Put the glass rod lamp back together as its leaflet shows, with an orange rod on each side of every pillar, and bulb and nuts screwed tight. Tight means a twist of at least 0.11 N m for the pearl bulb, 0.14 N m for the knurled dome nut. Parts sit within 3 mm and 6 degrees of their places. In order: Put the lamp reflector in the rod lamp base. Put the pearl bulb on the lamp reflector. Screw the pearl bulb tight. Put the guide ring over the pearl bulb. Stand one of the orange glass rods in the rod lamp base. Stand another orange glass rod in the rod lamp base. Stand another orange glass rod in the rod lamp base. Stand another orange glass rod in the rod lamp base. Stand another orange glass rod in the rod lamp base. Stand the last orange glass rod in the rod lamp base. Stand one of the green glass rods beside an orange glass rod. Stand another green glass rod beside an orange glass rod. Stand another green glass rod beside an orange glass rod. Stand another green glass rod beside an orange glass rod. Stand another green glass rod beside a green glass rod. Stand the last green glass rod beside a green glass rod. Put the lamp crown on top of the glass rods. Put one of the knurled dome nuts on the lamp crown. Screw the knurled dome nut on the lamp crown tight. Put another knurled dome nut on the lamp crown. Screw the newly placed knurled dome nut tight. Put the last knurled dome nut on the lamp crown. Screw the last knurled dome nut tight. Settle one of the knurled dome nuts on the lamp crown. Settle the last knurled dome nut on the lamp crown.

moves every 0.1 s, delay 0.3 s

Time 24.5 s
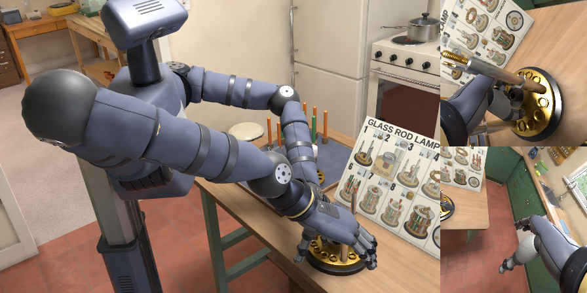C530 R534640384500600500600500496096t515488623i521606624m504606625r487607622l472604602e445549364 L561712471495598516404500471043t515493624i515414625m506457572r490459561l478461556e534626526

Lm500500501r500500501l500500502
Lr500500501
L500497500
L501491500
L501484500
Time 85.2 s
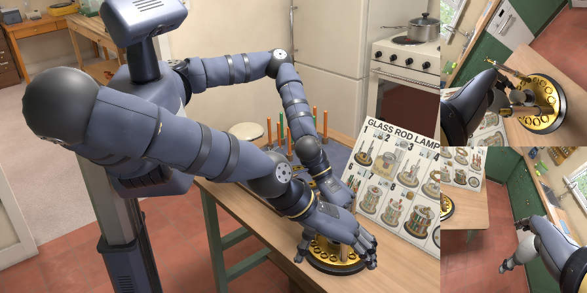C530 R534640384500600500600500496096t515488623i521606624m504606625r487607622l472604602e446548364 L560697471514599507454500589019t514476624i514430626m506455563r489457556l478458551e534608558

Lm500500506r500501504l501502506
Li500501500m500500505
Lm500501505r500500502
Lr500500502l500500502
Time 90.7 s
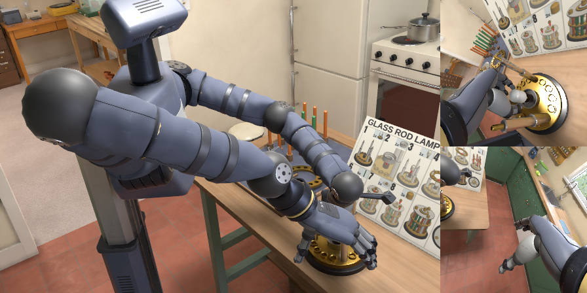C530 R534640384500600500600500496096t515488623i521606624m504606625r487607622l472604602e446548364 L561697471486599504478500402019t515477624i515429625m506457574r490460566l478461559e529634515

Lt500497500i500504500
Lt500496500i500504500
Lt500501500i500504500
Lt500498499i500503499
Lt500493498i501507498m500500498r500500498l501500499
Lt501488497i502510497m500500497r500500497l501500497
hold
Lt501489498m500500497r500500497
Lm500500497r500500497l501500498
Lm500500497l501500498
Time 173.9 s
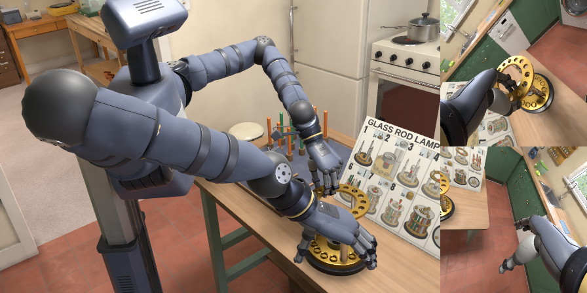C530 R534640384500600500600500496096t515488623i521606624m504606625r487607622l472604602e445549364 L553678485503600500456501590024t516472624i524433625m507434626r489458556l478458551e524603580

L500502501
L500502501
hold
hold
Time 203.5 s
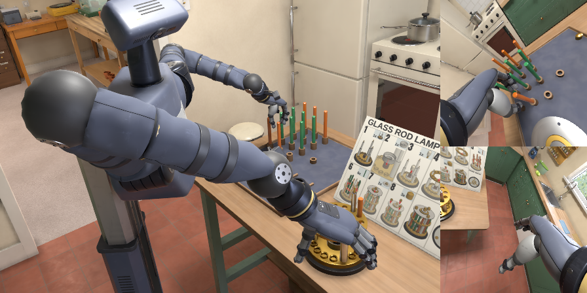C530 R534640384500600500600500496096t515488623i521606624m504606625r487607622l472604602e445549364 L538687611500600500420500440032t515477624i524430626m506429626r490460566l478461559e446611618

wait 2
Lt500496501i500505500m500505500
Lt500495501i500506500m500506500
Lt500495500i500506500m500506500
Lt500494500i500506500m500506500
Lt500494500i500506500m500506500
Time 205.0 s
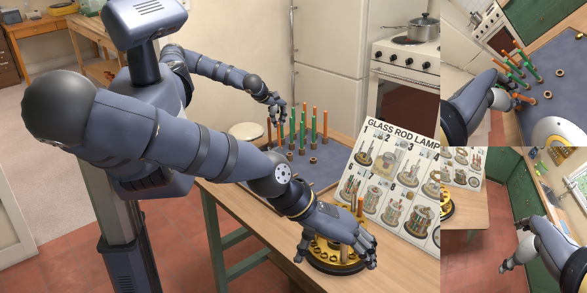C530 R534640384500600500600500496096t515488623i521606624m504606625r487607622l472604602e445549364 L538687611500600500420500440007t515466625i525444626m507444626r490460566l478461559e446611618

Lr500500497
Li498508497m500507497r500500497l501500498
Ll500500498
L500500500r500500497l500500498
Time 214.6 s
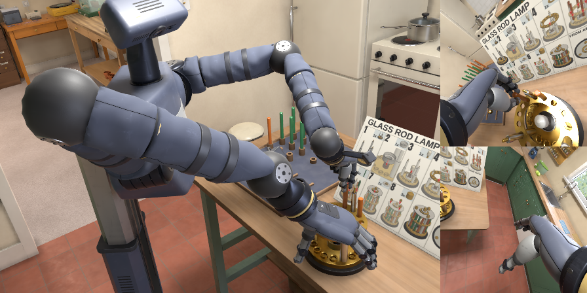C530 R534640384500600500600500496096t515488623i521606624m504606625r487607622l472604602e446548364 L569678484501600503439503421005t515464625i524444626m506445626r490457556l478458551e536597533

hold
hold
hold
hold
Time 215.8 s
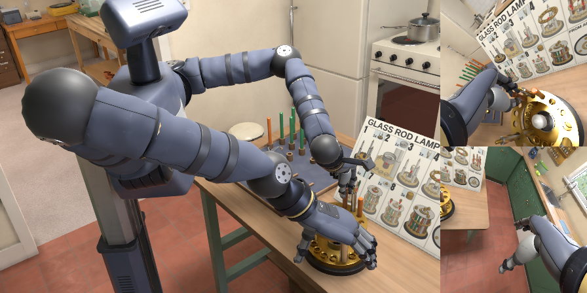C530 R534640384500600500600500496096t515488623i521606624m504606625r487607622l472604602e446548364 L569681484501600503439503421010t515467625i524441626m506443626r490457556l478458551e536599532

Lr500501504l500501503
Lm501499500r500500503l500499504
Lr500500502l501501505
Lr500500502l501501504
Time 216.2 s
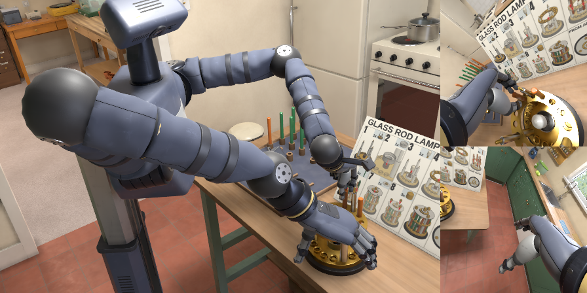C530 R534640384500600500600500496096t515488623i521606624m504606625r487607622l472604602e446548364 L569681484501600503439503421029t515475625i524431625m506431626r490460560l478460554e536599532

Lr500500502
Lr500500502
Lr500500502
Lr500500502
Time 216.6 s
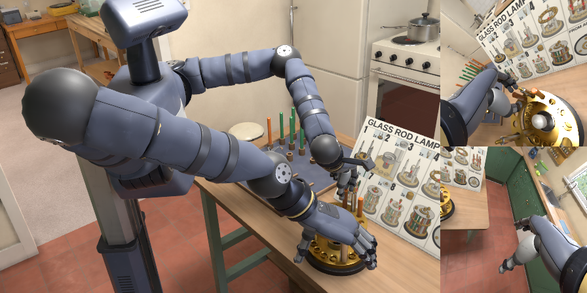C530 R534640384500600500600500496096t515488623i521606624m504606625r487607622l472604602e446548364 L569681484501600503439503421030t515476624i524431625m507431626r490460563l479461559e536599532

hold
L500496500t500501500i500499500m500499499
L500490500
L500485500m500499500
L500481501
L501478501
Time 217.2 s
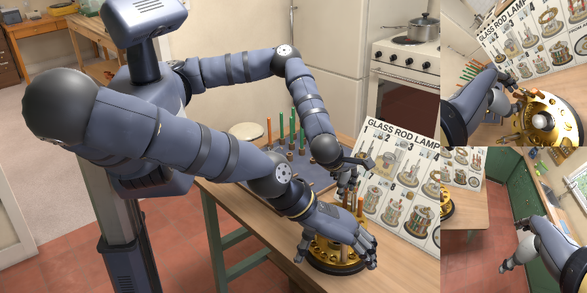C530 R534640384500600500600500496096t515488623i521606624m504606625r487607622l472604602e446548364 L569680483501600503439503421031t515476624i524430625m507430625r490460566l479461559e536598532

L501477501
L499479505500501500500
L496481515501502500500
L494487523500504500500
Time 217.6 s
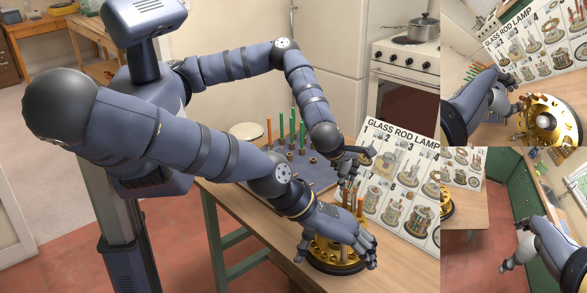C530 R534640384500600500600500496096t515488623i521606624m504606625r487607622l472604602e446548364 L569670484501600502439503421032t515477624i524430625m507430625r490460566l479461559e536592534

L493494527500505500500
L492499532500505501500
L490501539500506501500
L489503544500507500500
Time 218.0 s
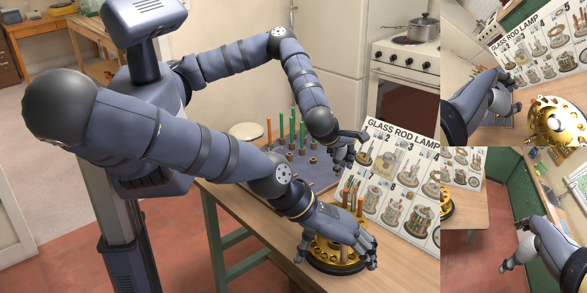C530 R534640384500600500600500496096t515488623i521606624m504606625r487607622l472604602e446548364 L567664492502600503435503424032t515477624i524430625m507430625r490460566l479461559e534587544

L489504546500507500500
L489505546500507501500
L488504545500507501500
L488503545500507500500
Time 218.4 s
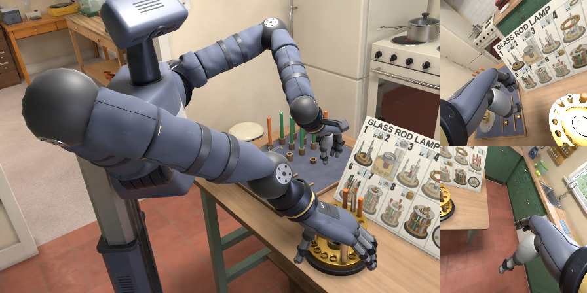C530 R534640384500600500600500496096t515488623i521606624m504606625r487607622l472604602e446548364 L562666510502600502428503431032t515477624i524430625m507430625r490460566l479461559e529584563

L489501545500507500500
L490501545500507500500e465510551
L489503544500507500500e459521553
L489504546500507501500e452527552
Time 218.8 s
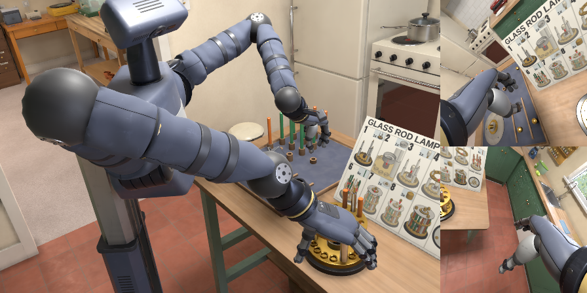C530 R534640384500600500600500496096t515488623i521606624m504606625r487607622l472604602e446548364 L557667528501600502421502438032t515477624i524430625m507430625r490460566l479461559e522584579

L489503548500507501500e444528549
L489504549500507500500
L488505547500508500500
L487503546500508500500
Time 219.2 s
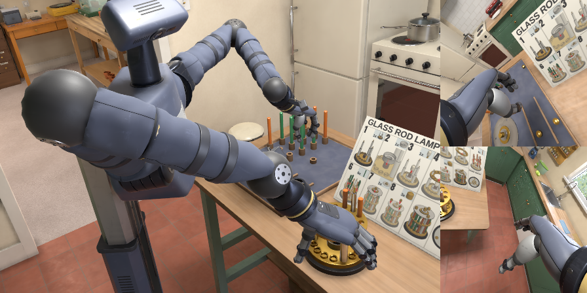C530 R534640384500600500600500496096t515488623i521606624m504606625r487607622l472604602e445549365 L552668550501600501414501449032t515477624i524430625m507430625r490460566l479461559e497595606

L487502546500507500500
L487503546500507500500e437520512
Re502498497 L488504546500507500500
L489504546500507500500e447515501
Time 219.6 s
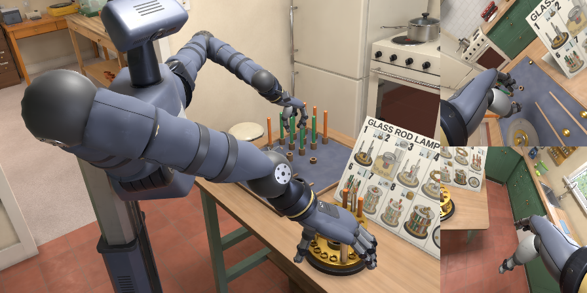C530 R534640384500600500600500496096t515488623i521606624m504606625r487607622l472604602e445549365 L546670570501600501409501459032t515477624i524430625m507430625r490460566l479461559e468606618

L489504545500507500500
L489503545500508500500
L491501547500508500500
L492500546500507500500e475506495
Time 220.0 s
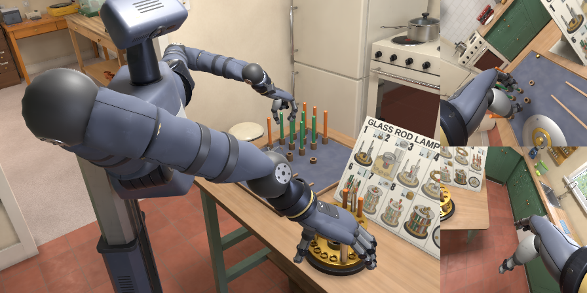C530 R534640384500600500600500496096t515488623i521606624m504606625r487607622l472604602e446548364 L540671590501600500405501469032t515477624i524430625m507430625r490460566l479461559e444612618

L491500542501507500500
L490501536501506500500
L491504532500505500500e489502496
L492509526500504501500
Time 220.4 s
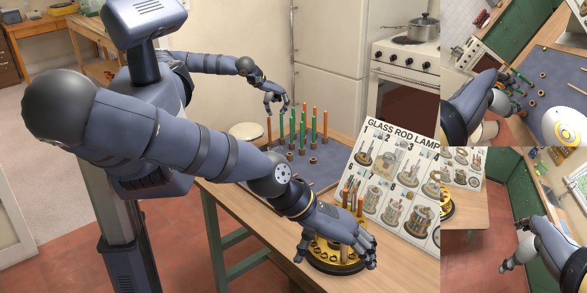C530 R534640384500600500600500496096t515488623i521606624m504606625r487607622l472604602e445549364 L535672610501600500402501480032t515477624i524430625m507430625r490460566l479461559e432615615

L495514519500503500500
L495517514501503500500e501489502
L496520509e506481504
L497524504
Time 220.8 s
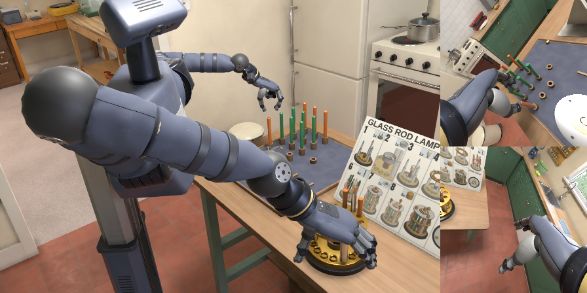C530 R534640384500600500600500496096t515488623i521606624m504606625r487607622l472604602e446548364 L532675621500600500401500486032t515477624i524430625m507430625r490460566l479461559e429615614

L499522501500500500500
L500517500
L499510500
L499504500
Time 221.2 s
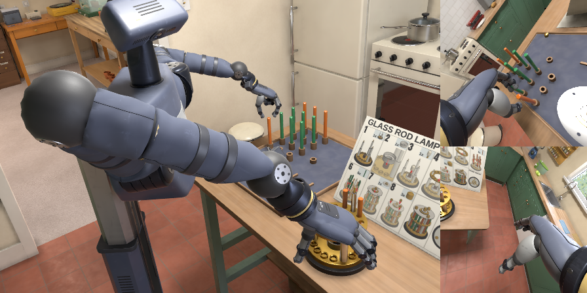C530 R534640384500600500600500496096t515488623i521606624m504606625r487607622l472604602e445549364 L530684624500600501401500487032t515477624i524430625m507430625r490460566l479461559e431610615

hold
hold
hold
hold
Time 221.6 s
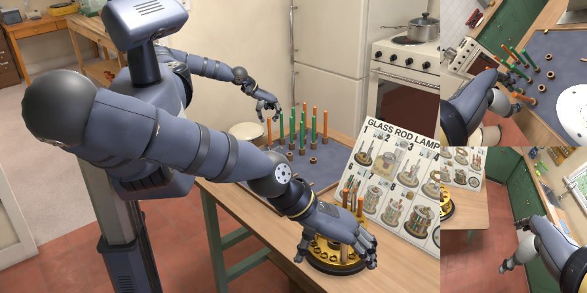C530 R534640384500600500600500496096t515488623i521606624m504606625r487607622l472604602e445549364 L530688624500600501401500487032t515477624i524430625m507430625r490460566l479461559e433609616

hold
hold
L501500500
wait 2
Lt500499501m500502500
Lt500496501i500504501m500505500
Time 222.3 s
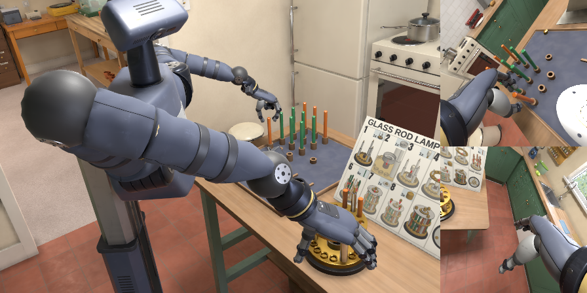C530 R534640384500600500600500496096t515488623i521606624m504606625r487607622l472604602e445549364 L531687624500600501401500487032t515477624i524430625m507430625r490460566l479461559e433609616

Lt500495500i500504500m500505500
Lt500494500i500505500m500506500
Lt500494500i500506500m500506500
Lm500506500
Lt500495500i500505500m500506500
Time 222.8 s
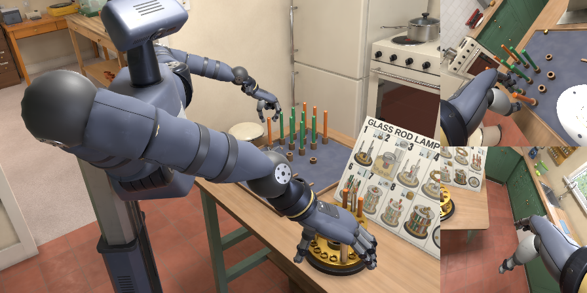C530 R534640384500600500600500496096t515488623i521606624m504606625r487607622l472604602e445549364 L531688624500600501401500487026t515474625i524432626m507434626r490460566l479461559e433609616

Lt500494500i500506500m500506500
Lt500494500i500506500m500506500
Lt500494500i500506500m500506500
Lt500497499i499502499m500502499
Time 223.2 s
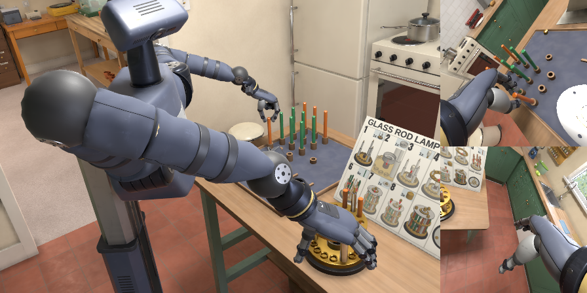C530 R534640384500600500600500496096t515488623i521606624m504606625r487607622l472604602e445549364 L531688624500600501401500487012t515467625i524439626m507441626r490460566l479461559e433609616

Lt501491497i499503499m499503498r500500499
Lt501486495i498505498m499505497r500500497l500500497
Lt502485494i499507497m499506496l501500497
Lt501486495r500500497
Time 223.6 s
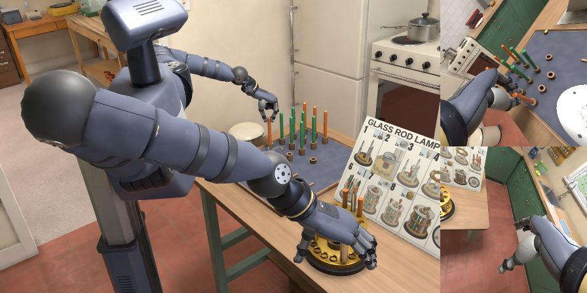C530 R534640384500600500600500496096t515488623i521606624m504606625r487607622l472604602e445549364 L531687624500600501401500487007t515466626i524443626m507445626r490460566l479461559e433609616

Li498509497m500507497r500500497l501499498
Lm500505498l500500498
Lr500500497l500500498
Lr500500497l500500498
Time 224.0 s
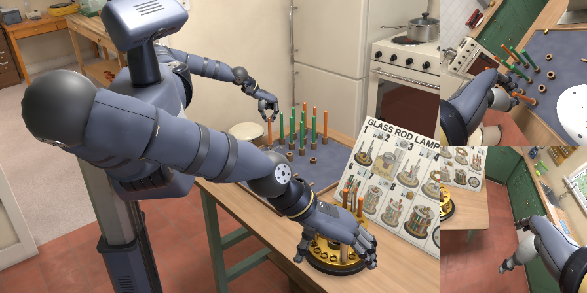C530 R534640384500600500600500496096t515488623i521606624m504606625r487607622l472604602e445549364 L531688624500600501401500487004t515463624i525442626m506446624r490460563l479461556e433609616

hold
L499495500r500499497l500499498
L499489500
L499483500
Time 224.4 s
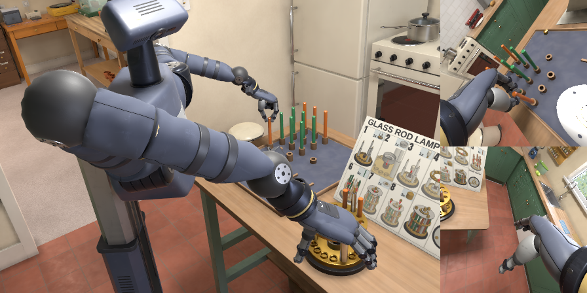C530 R534640384500600500600500496096t515488623i521606624m504606625r487607622l472604602e445549364 L531688624500600501401500487004t515463624i524442626m506447625r490460559l479461554e433609616

L500480500t500487496m500504499r500499499l500499499e497492499
L500479500e499486500
Re500501498 L500479499e500480500
L500479496i498510496m500504498r499499499l500499499
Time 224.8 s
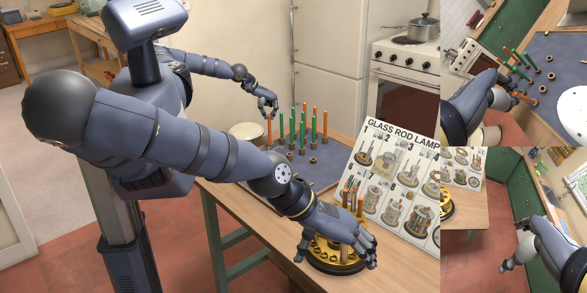C530 R534640384500600500600500496096t515488623i521606624m504606625r487607622l472604602e445549364 L531682624500600501401500487004t515463624i524442626m506447625r490459557l479460552e431608615

L501478491500501500500
L502480485500502500500
L503486478499503500500
L504489471499504500500
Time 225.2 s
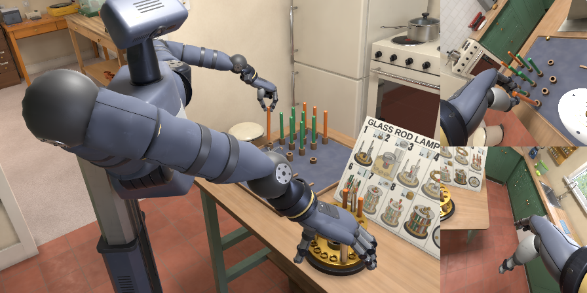C530 R534641384500600500600500496096t515488623i521606624m504606625r487607622l472604602e445549364 L531673623500600501401500488003t515463624i524442626m506447625r490458556l478458551e430603615

L504491466500504500500
L503491461500504500500
L503491457500505500500
L504490455500506500500
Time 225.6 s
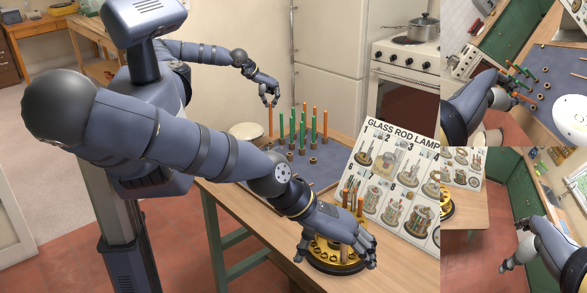C530 R534640384500600500600500496096t515488623i521606624m504606625r487607622l472604602e445549364 L532667612500600500400500493003t515463624i524442626m506447625r490458556l478458551e430602615

L505490455499506500500
L505489456499505500500e517506504
L505488455500505500500
L505487455500505499500
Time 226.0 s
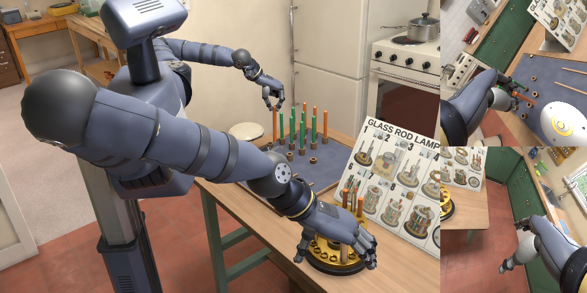C530 R534640384500600500600500496096t515488623i521606624m504606625r487607622l472604602e445549364 L534663593501600501400501500003t515463624i524442626m506447625r490458556l478458551e435602616

L504487455499505500500
L505489455499505500500
L506491455500505500500
L506492454500506500500
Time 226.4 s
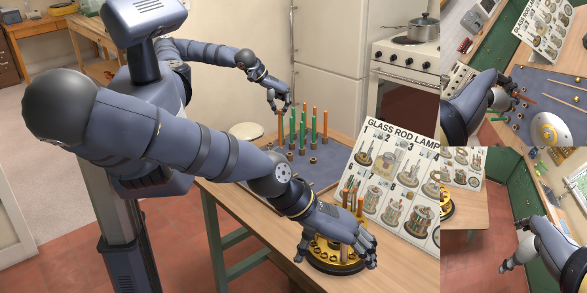C530 R534640384500600500600500496096t515488623i521606624m504606625r487607622l472604602e446549364 L537658574501600500400501508003t515463624i524442626m506447625r490458556l478458551e445604618

L505490452500506500500
L504489453499505500500
L504490455499505499500
L505491456500505499500
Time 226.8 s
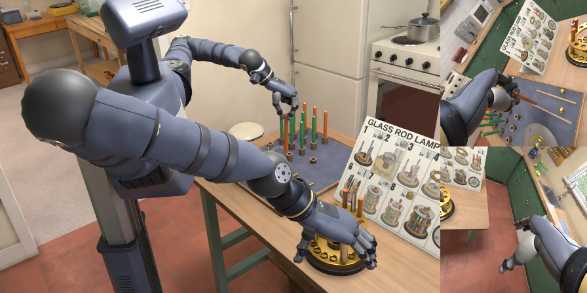C530 R534640384500600500600500496096t515488623i521606624m504606625r487607622l472604602e446549364 L540653554501600500401501516003t515463624i524442626m506447625r490458556l478458551e464605618

L506492455500505500500e552498481
L506493454500505500500m500503499r500499500
L506495453500505500500
L506496453499504500500
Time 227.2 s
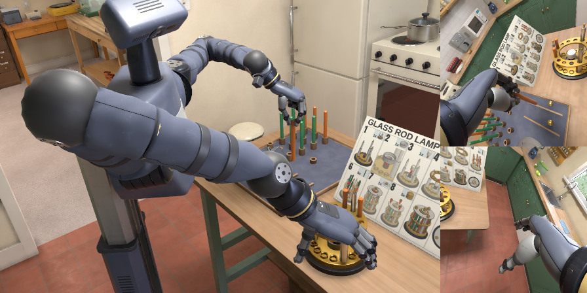C530 R534640384500600500600500496096t515488623i521606624m504606625r487607622l472604602e446548364 L542649534502600499403502523003t515463624i524442626m506447625r490458556l478458551e486606612

L506497454499504499500e544497466
L506499455500504499500
L506500454500504499500
L505501458500504500500
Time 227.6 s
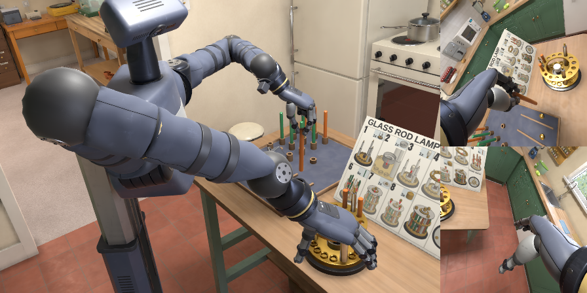C530 R534640384500600500600500496096t515488623i521606624m504606625r487607622l472604602e446548364 L545647516502600499404502529003t515463624i524442626m506447625r490457556l478458551e502606603

L504501464499504500500
L503503470499503500500
L502507475500502500500
L502513482500502499500
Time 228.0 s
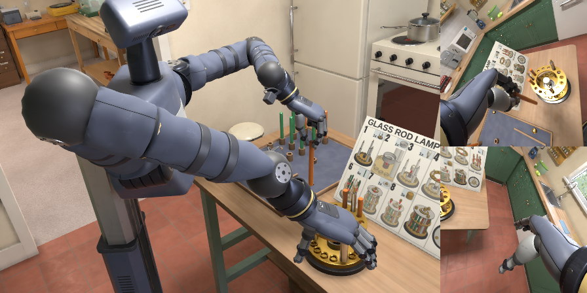C530 R534640384500600500600500496096t515488623i521606624m504606625r487607622l472604602e446548364 L549648495502600499407502536003t514463624i524442626m506447625r490457556l478458551e521606584

L501520489
L500520495
L500516498
L501508500
